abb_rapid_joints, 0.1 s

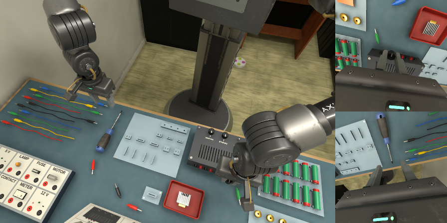R joints 101 23 -117 93 -67 9 -32, 556 -202 153, 0 0 -100, 19 -98 0, 52. L joints 96 31 -121 86 -62 7 -22, 571 289 101, 0 0 -100, 20 -98 0, 21. Torso joints 783. Base. Camera 777 200 719, -45 -28 -85, -50 86 -2
T_ROB_R: MoveAbsJ [100.8,22.8,-116.7,92.5,-67.1,8.8,-32.1], vmax, fine, tool0;
T_ROB_R: g_MoveTo 52.4;
T_ROB_L: MoveAbsJ [96.3,30.6,-121.2,86.0,-62.1,7.2,-22.5], vmax, fine, tool0;
T_ROB_L: g_MoveTo 20.9;
Set_torso [783.1];
Set_base [0.0,0.0,0.0];

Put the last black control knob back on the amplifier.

T_ROB_R: MoveAbsJ [100.8,22.8,-116.8,92.5,-67.1,8.8,-32.1], vmax, fine, tool0;
T_ROB_L: MoveAbsJ [97.0,32.9,-120.2,93.3,-63.2,4.5,-18.4], vmax, fine, tool0;
T_ROB_L: g_MoveTo 0.0;
